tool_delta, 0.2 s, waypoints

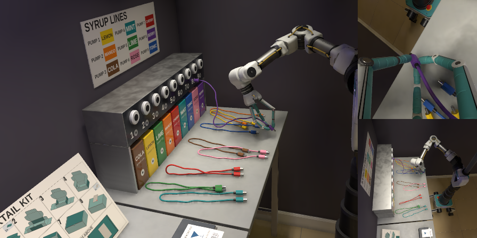R 360 749 1490, 44 88 -18, -81 48 34, 12, tips 0 -19 198, 8 4 198, -8 4 198. Base. Camera 1681, -4 41 91, 99 10 0

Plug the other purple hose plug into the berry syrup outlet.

R495492480500500472503t500522492i472484485m528482485 B500500500
